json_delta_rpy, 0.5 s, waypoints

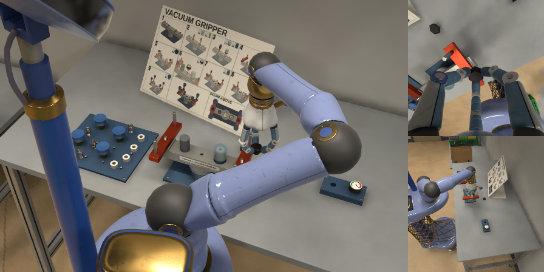R 406 -158 178, 0 0 -100, -98 -20 0, 22, tips 0 -19 146, 17 9 146, -16 9 146. Base. Camera -602 -137 1145, 73 9 -68, 13 -99 1

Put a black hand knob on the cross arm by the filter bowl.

{"arm": {"position": {"x": 7.2, "y": 32.1, "z": -21.0}, "rotation": {"roll": 0.5, "pitch": -0.1, "yaw": 3.1}, "grip": 0.05, "thumb": {"thumb_x": 0.0, "thumb_y": 12.8, "thumb_z": -5.6}, "index": {"index_x": -14.4, "index_y": -9.4, "index_z": -8.0}, "middle": {"middle_x": 15.5, "middle_y": -8.3, "middle_z": -8.8}}, "base": {"forward": 0.2, "left": -0.4, "turn_left": 0.0}}
